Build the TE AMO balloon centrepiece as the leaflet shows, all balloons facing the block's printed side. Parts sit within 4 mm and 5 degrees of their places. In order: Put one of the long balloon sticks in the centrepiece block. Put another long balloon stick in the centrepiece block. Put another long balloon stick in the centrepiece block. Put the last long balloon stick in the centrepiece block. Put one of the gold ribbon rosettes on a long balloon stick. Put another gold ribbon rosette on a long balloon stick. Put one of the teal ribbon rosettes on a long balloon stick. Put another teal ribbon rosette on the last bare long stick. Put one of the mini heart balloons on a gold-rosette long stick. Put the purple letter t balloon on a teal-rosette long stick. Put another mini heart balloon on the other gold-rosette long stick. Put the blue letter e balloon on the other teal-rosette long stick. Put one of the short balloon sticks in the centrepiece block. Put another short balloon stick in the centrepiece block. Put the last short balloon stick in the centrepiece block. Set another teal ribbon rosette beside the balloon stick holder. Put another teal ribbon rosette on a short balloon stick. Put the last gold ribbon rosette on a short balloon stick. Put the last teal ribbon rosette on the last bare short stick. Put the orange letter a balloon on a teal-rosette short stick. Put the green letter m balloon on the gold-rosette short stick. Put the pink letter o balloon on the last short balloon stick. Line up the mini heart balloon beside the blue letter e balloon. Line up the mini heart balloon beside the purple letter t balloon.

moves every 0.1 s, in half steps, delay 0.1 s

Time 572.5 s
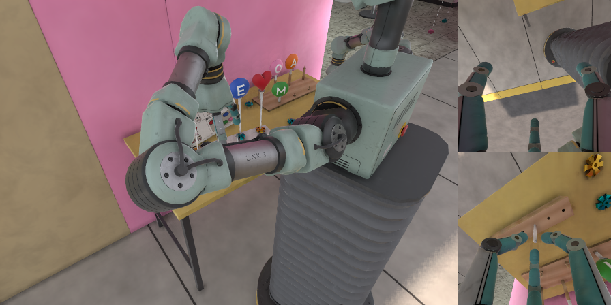C542 R628714600500600500410500544028t500478647i519511646m481511647e649618544 L487613389499600499566501575142t500582647i571459647m429459647e474581326

R500560494
R502538494500500500500
hold
hold
Rt500505500i497498500m505497500
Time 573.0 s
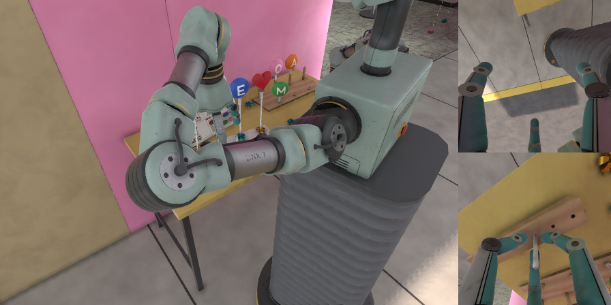C542 R628725600500600499410500544028t500478647i519511646m481511647e643626544 L487613389499600499566501575142t500582647i571459647m429459647e474581326

Ri496498501
Rt500505500i496498501m505497500
Rt500506500i496497500m506497500
Rt500505500i494497500m505497500
Rt500505499i494497499m506497499
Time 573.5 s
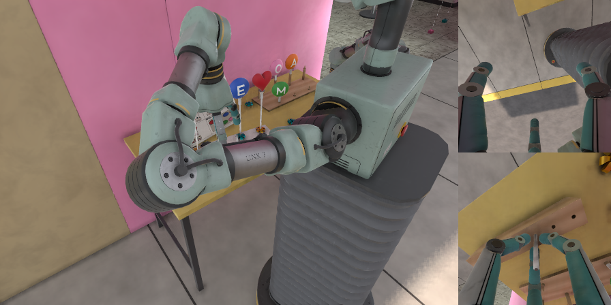C542 R628725600500600499410500544015t500485647i514508647m487508647e643626544 L487613389499600499566501575142t500582647i571459647m429459647e474581326

R500496498t500505499i495497499m506497499
Rt500505500i495497500m505497500
Ri498498500m501500500
Rt500500499i497498498m503498498
hold
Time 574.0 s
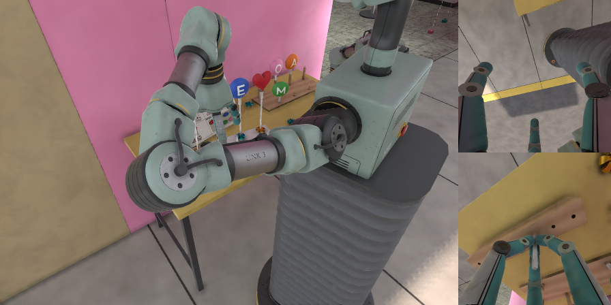C542 R628725600500600499410500544004t500491647i510506648m491505648e643626544 L487613389499600499566501575142t500582647i571459647m429459647e474581326

Rt500500499
Ri498499499
Rm502499499
hold
hold
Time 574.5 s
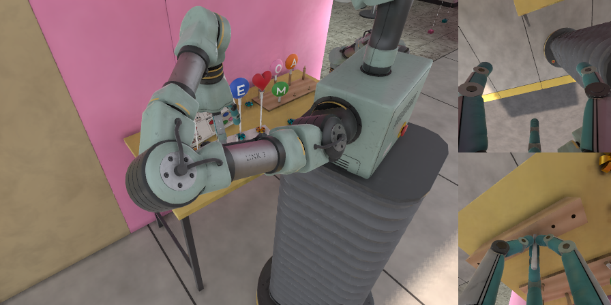C542 R628725600500600499410500544004t500490646i510505647m492504647e643626544 L487613389499600499566501575142t500582647i571459647m429459647e474581326

R502478498
R502458498
R502436496
R500422494
R496414494
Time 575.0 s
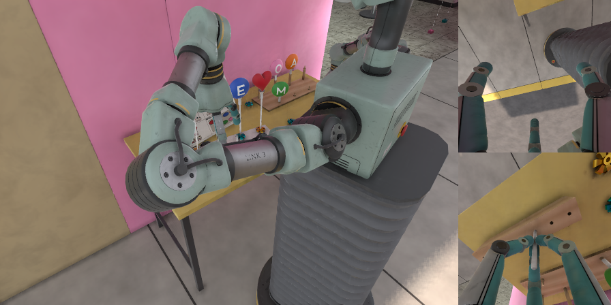C542 R628719600500600499410500544005t500490646i510505647m492504647e646623544 L487613389499600499566501575142t500582647i571459647m429459647e474581326

R491412493
R481426487e524462494
R475442482
R477466483
hold
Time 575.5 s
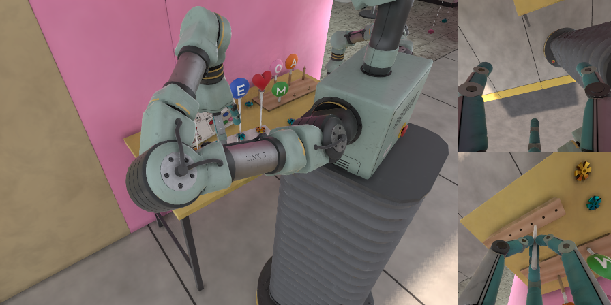C542 R624704598500600500410500544005t500490646i510505647m492504647e654614542 L487613389499600499566501575142t500582647i571459647m429459647e474581326

R496492494
hold
Rm502500499
hold
hold
Rt500502499m502499499
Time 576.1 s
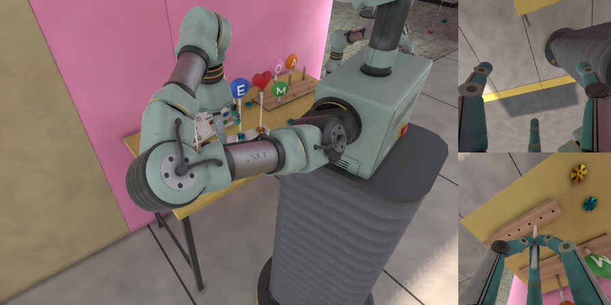C542 R624703598500600499410500544005t500490646i510505647m492505647e654613542 L487613389499600499566501575142t500582647i571459647m429459647e474581326

hold
hold
R481494479500498500500
R459492461500494500500
R434488434500492500500
